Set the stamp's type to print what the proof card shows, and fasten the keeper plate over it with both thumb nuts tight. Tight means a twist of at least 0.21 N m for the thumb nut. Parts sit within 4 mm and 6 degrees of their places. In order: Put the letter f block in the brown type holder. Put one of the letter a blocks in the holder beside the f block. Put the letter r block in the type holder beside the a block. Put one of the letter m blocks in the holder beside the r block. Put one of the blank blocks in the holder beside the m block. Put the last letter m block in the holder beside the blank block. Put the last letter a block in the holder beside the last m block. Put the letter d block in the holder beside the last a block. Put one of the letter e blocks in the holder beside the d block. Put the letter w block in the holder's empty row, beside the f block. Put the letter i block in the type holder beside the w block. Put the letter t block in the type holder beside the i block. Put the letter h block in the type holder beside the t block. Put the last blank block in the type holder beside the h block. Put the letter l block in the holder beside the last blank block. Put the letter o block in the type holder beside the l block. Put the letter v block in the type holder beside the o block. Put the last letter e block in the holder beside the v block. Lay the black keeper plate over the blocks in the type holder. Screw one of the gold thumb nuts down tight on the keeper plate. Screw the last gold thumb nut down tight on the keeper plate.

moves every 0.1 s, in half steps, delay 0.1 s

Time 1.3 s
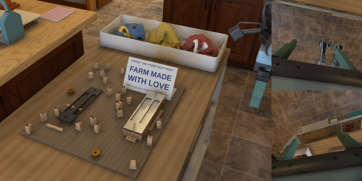C536 R625624484500600500453500412110e664604541 L577605392500600500547500588110e589586325

hold
B503500503
B509502512
B518504524
B528506537
B536508547
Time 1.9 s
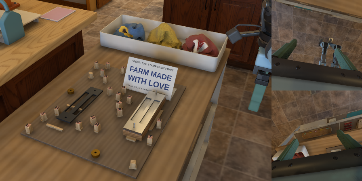C536 R614624481500600500459500409110e648604540 L572605386500600500541500591110e588586320

B543510556
B548512564
B552513570
B556514574
B558515577
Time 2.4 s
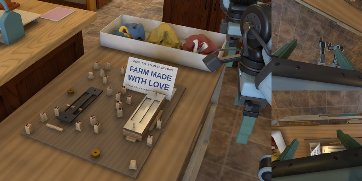C536 R572624462500600500482500402110e591604527 L555605359500600500518500598110e587586299

B558515577
B556514575
B553513571
B549512567
B544511559
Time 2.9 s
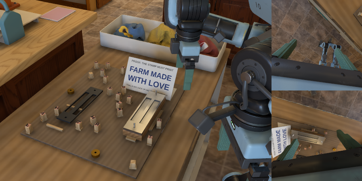C536 R535624432500600500508500400110e543604504 L544605329500600500492500600110e590586280

B537509550
B529507539
B521504528
B512502516
hold
